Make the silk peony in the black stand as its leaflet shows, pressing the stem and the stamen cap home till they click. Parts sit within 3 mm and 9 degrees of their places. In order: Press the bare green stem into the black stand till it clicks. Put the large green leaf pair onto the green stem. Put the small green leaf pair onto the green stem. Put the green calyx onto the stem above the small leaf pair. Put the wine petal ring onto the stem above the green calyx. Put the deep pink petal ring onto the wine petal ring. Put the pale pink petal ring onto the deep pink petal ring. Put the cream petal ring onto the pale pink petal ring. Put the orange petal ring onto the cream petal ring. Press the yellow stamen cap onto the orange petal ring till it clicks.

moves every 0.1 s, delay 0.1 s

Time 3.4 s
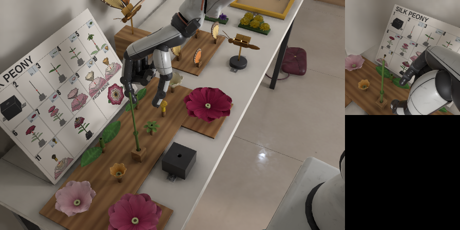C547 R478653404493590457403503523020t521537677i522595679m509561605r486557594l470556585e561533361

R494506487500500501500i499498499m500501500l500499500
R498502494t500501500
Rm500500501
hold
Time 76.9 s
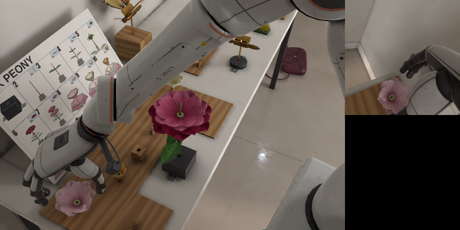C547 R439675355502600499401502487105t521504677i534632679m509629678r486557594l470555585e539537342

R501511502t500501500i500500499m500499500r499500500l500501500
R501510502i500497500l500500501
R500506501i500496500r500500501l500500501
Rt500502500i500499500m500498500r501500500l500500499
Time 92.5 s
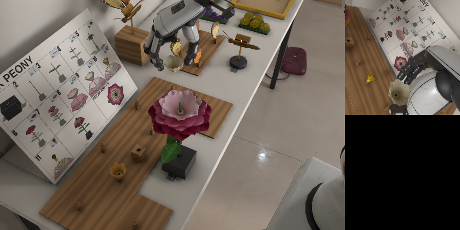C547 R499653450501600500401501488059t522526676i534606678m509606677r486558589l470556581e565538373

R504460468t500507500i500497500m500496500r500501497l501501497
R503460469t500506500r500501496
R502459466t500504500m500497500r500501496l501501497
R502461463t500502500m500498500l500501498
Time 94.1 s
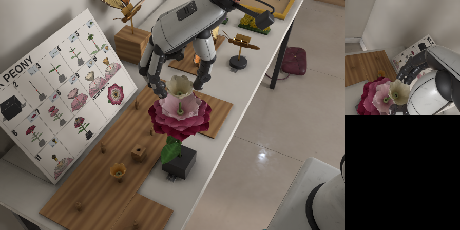C547 R501624387501600499401501487057t521527677i534605678m509605677r486558591l470556583e590524319

R501500501
Rt500501500
hold
hold
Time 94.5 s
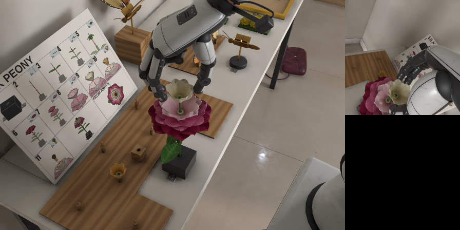C547 R502624387501600499401501487057t522527677i534605678m509605677r486558592l470555583e590524319

hold
R500500501
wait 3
R502502500
R503505499
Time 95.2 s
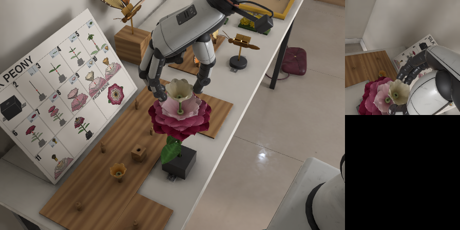C547 R501625388501600499401501487057t522527677i534605678m509605677r486558592l470555583e590524319

R502506499
R501505500
R501506500
R501505500
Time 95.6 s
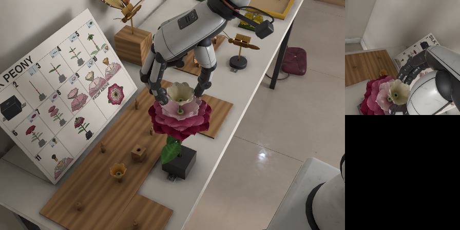C547 R502628388501600499401501487057t522527677i534605678m509605677r486558592l470555583e590524320

R500503500
hold
hold
hold
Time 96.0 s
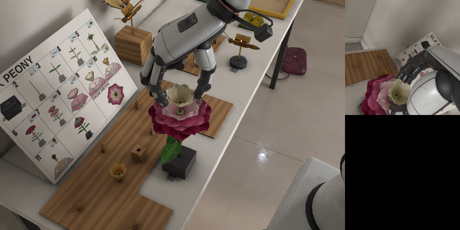C547 R502628387501600499401501487057t522527677i534605678m509605677r486558592l470555583e589524320

R500507500
R500514500
R500511500t500498500i500503500m500502501r500500501
Rt500493500i500508500m500507501l501500501
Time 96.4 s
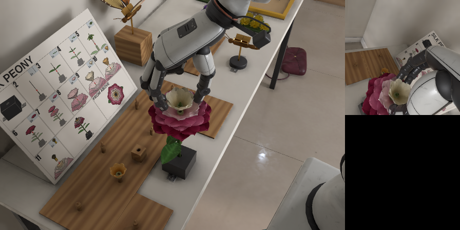C547 R502632388501600498401501487057t522527677i534605678m509605678r486558592l470555584e588524322

R501500500t499490500i500511500m500511500r500500501
Rt499490500i500510500m500510500l500500501
Rt500492500m500507500
Ri500501500
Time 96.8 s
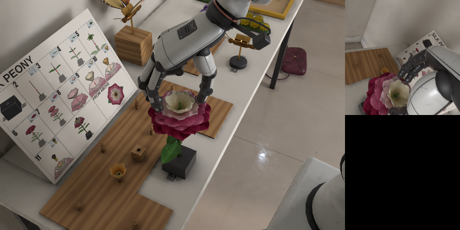C547 R502632388501600499401501487077t521518677i534616678m509616678r486557593l470555585e588524322

Rt500499500
Rt500501500
Rm500499500
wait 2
R500490500
R499480500500501500500t500501500
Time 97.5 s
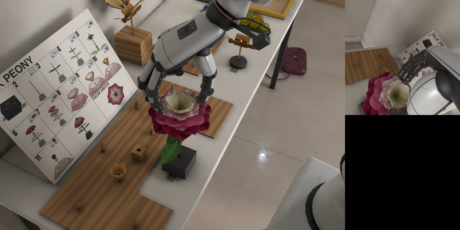C547 R502631388501600499401501487078t521517677i534616678m509616678r486557593l470555585e589524321

R492472498500506500500t500505500i500498500m500498500r500500499l500500499
R484472496500511500500t500502500r500500501l501500500
R478480494500514500500t500503500r500499500
R474491493500517500500t500506500i499496500m500496500r500500497l500501497
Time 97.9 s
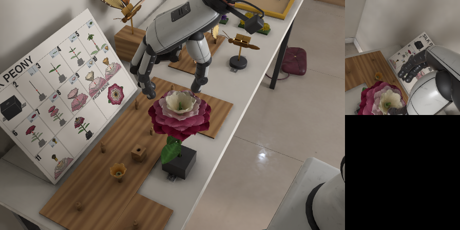C547 R496620386501600498400501502074t521519677i534614678m509614678r486557594l470555585e593525318

R473498492500518500500t500501500i500499500m500499500r500500501l499500500
R474500491501518501500t500504500i500497500m500497500r500500499l500500499
R476500490501517501500t500499500r500500502l501499502
R477501490501516501500t500503500l501500500
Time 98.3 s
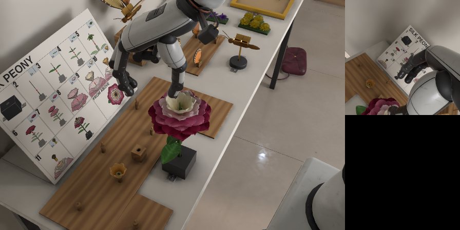C547 R484620382502600498404503528067t522523677i534611678m509611678r486557593l470555584e595525320

R478504492501515501500t500501500i500497500m500497500l500500501
R480509493500515501500t500503500i500498500m500498500
R481513494500515501500t500501500
R482517495501515501500t500501500i500499500m500499500
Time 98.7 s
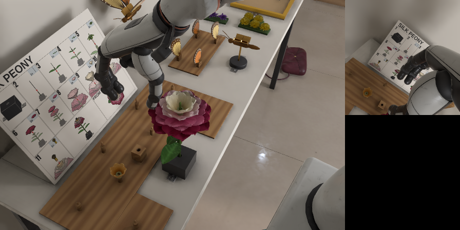C547 R475624379501600497413503550062t522525677i534609678m509609678r486557594l469555584e592524324

R484520495501514501500t500505499i500496499m500497499r500500498l501500498
R486525496501514501500t500501500i500499500m500499500r499500500l501500500
R487531496501514501500r500500501
R488536496501515501500i500501500r500500501l500500501
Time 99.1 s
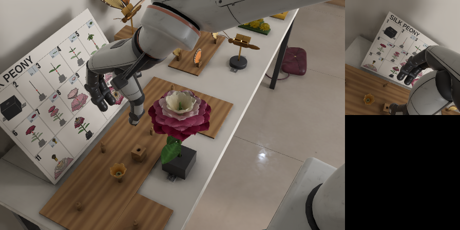C547 R468634377500600498426501568059t522527677i534607678m509607678r486557593l470555584e583524328

R491542497500515500500t500499500
R494549497500515500500
R496552498501514500500
R497552497501513500500
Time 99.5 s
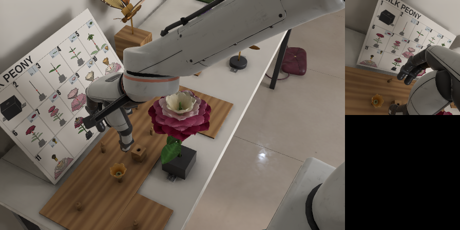C547 R464654375500600498443502582060t521526677i534607678m509608678r486557594l470555584e566525333

R497549497501512500500
R498542498501510500500
R500530500500507501500
R501518501500505501500
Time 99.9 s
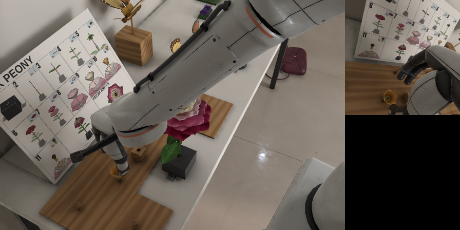C547 R462672374499600498456502590060t521526677i534607678m509608678r486557594l470555584e550530335

hold
hold
R502499500
hold
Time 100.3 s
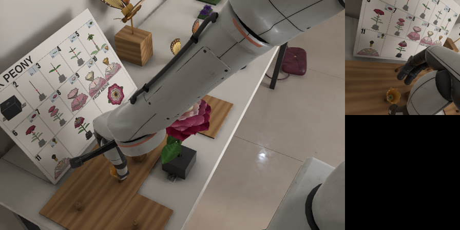C547 R462674374499600498458501591060t521526677i534607678m509608678r486557594l470555584e548531335

hold
hold
R502499501
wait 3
R501505500t500501500
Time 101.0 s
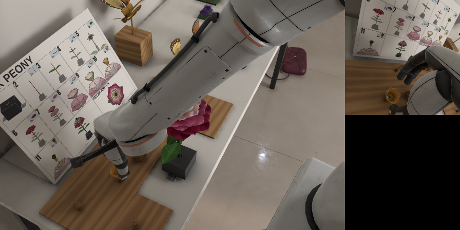C547 R462674374499600498458501591060t521526677i534607678m509608678r486557594l470555584e548531335

R501510499t500505499i500499500m500498499r500500499l500500499
R501513499t500502500m500498500r500500501l501500500
R501512500m500499500r500500501
R500511501t500504500i500498500m500498500r500500498l500500499
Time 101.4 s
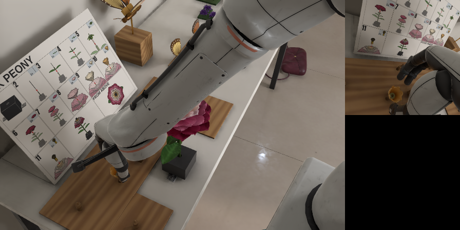C547 R462678374499600498458501591056t522529676i534607678m509606677r486557594l470555584e544533336

R500509501t500502500i500496500m500496500r500500499l500500501
R500506500t500501500i500500501m501500500l500500501
R501501500t500503500i500498500m500498500r500500499l500500499
Rt500499500i499500500m500500501r500500501l501500500
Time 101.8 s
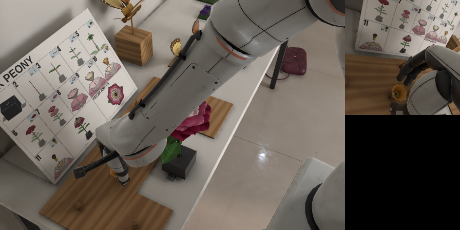C547 R462682374499600498458501591053t522531676i534605678m509604678r486557593l470555585e542534336

Rt500503500i500497500m500497500r500500499l501500499
Rt500501500r500500501l500500501
Rt500504500i500495500m500495500
Rt500503500i500494500m500495500
Rt499504500i500494500m500495500
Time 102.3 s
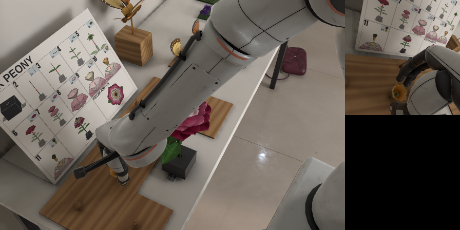C547 R462682374499600498458501591045t522534676i533600678m509599678r486557593l469555585e542534336

Rt500501500i500499500m500499500
Rt500505499i500498499m500497499r500501498l501500498
Rt500499500i500499500m500499500r500500501l501500500
Rt500503500i500497500m500498500r500500499l501500499
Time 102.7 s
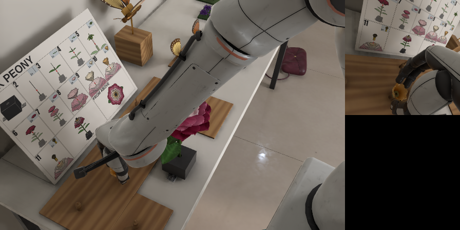C547 R462682374499600498458501591037t522537676i533596678m509596677r486557592l470555584e542534336

Rt500506499i500496499m500497499r500501497l500501497
Rt501509498i500495499m500496499r500500496l501500496
Rt500505499i500497499m500497499r500500496l501501496
Rr500500496l501501496
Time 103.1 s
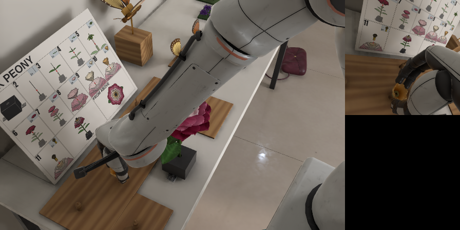C547 R462682374499600498458501591035t522539676i534594678m509595677r486558590l470556581e542534336

Rt500502500i499498500m500498500r500500496
Rt500502500m500499500r499501496l500501497
R501498500t500501500i500499500r499502498
R501493500t500501500r499501501l500500501
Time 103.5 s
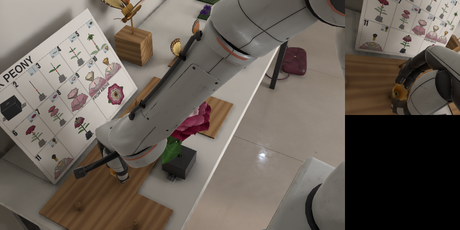C547 R462682374499600498458501591035t521538676i533594678m509594678r486558585l470557577e542534336

R501487500t501500500m500501500r500500503l500499503
R501479500i499500500r500499504l501499504
R502473500r500500504l501499503
R502469500r500500503l501499502
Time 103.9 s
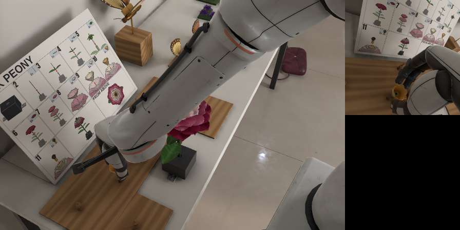C547 R462675374499600498458501591036t522537677i533594678m509595678r486558588l470557580e548531335

R502466500t499500500i501500500r500500502l500499502
R504459500r500500502
R506452500
R507448501i500499500m500499500r500500501l501500501
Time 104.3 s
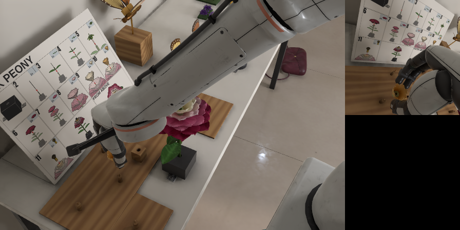C547 R463659374498600499458501591036t521537677i534594678m509595678r486558591l469555582e562526332

R507449503
R508449504
R511451504r500500501
R519453506
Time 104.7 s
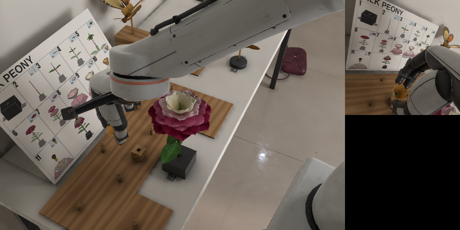C547 R466637375498600499458501591036t521537677i534594678m509595678r486558592l470555583e577524330

R527458509
R535469513
R541480516
R544491518500500499500
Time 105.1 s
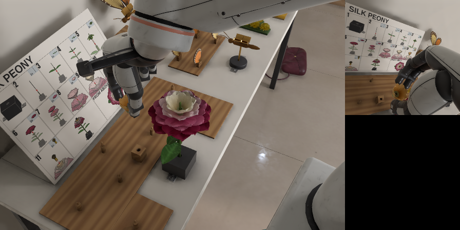C547 R478622379498600498458501591036t521537677i534594678m509595678r486558592l470555583e594524325

R545496518
R540502515
R533507512
R523512509
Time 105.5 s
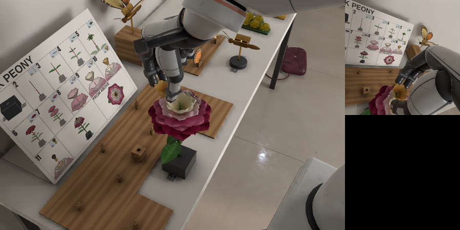C547 R496621385498600498457501590036t521537677i534594678m509595678r486558592l470555583e607527317

R513513505
R506509502
hold
hold
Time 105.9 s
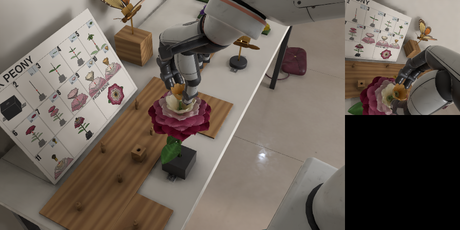C547 R501625387499600498457501590036t521537677i534594678m509595678r486558592l470555583e608528316

hold
hold
hold
R499500500
hold
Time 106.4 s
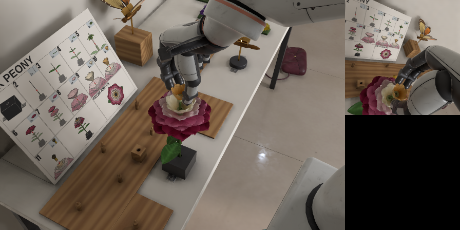C547 R501625387499600499458501591036t521537677i534594678m509595678r486558592l470555583e607528316

hold
hold
R502501500
R503503500
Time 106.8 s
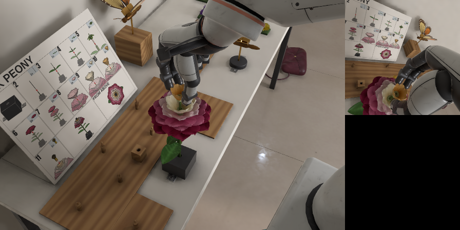C547 R501626387499600499457501591036t521537677i534594678m509595678r486558592l470555583e607528316

R502504500
R501505500
R500507500
R500508500
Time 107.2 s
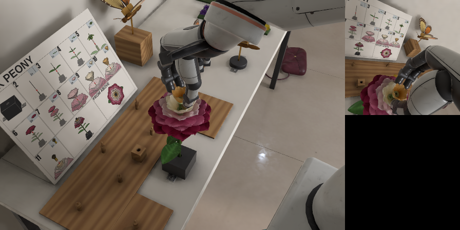C547 R502628387499600498458501591036t521537677i534594678m509595678r486558592l470555583e607528316

R500505500
hold
R501500500i500502500m500501500
Ri500499500m500499500
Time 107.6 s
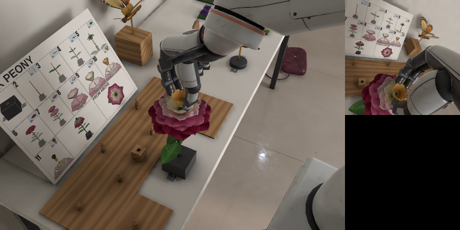C547 R502630387499600498457501591036t521537677i534594678m509595678r486558592l470555583e606527317

Ri500501500m500501500
R500500501
R500501501i500499500m500499500
Rt500499500i500501500m500501500l500500501
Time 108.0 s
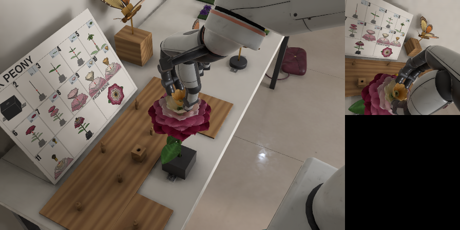C547 R502630387499600499458501591037t521537677i534594678m509595678r486558592l470555583e606527317

Rt500496500i500505500m500504500r500500501
Rt500494500i500508500m500507500l500500501
R500500500t500494500i500508500m500506500
Ri500506500m500505500
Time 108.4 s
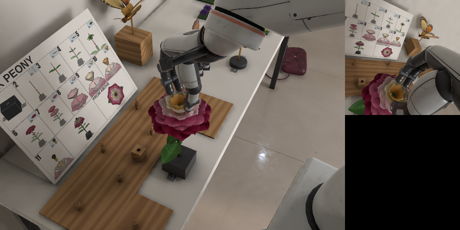C547 R502630387499600499458501591048t521532677i534601678m509601678r486557593l470555584e606527317

Ri500502500m500502500
hold
Ri500499500
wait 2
R500490500
R500479503500499500500t500501500
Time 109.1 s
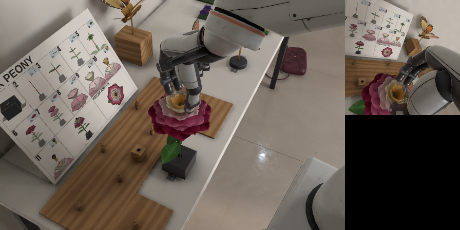C547 R502630387499600498458501591052t521530677i534603678m509603678r486557593l470555584e607527316

R498471512500495500500t501504500i500498500m500498500r500500499l500500499
R496471523500490500500t500502500r500500501l501500500
R494481531499486500500t500502500i500499500m500499500r500499500
R493493534499485500500i500499500m500499500r500500501l500500501
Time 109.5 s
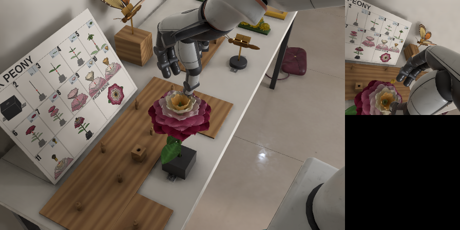C547 R501619392499600499450501587048t521532677i534601678m509602678r486557593l470555584e606528314

R492498535500484500500t500501500
R492499535501484501500t500505499i499498499m500497499r500500498l500500499
R493503534501485501500t500503500i500496500m500496500r499500500l501500500
R494508534501484501500t500502500i500499500m500499500
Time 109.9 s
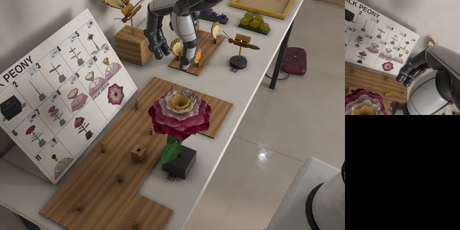C547 R497617407501600497431502572045t521534676i534600678m509600678r486557593l470555584e594525318

R494514534501483501500t500501501i500499501m500498501r500500501l500500501
R494521533501483501500t501500500m500500501
R494530529501483501500t500504499i500498500m500497500r500500498l500500499
R495538524500483501500t500501500i500497500r500500501l501500500
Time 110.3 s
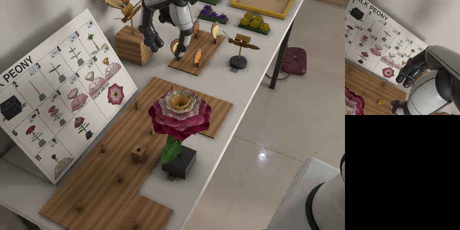C547 R494624423501600498413502550040t522536677i533598678m509598678r486557594l470555585e579524335

R496544519500484501500t500503499r500500499l501500499
R497546514500485501500t500499501i500499500r500500501l500500501
R498548508500487501500
R499552504500488501500
